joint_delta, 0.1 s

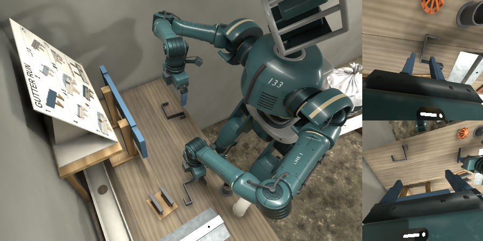R joints 92 47 -69 121 -77 108 -104, 359 -173 315, 0 0 -100, 0 100 0, 110. L joints 85 24 -108 102 -99 72 -105, 408 62 74, 1 0 -100, 9 100 0, 36. Torso joints 415. Base. Camera 667 425 1043, -29 -52 -80, -88 48 0

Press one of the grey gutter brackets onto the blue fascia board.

R499501500501499499500500 L474489477474476470496500 T501
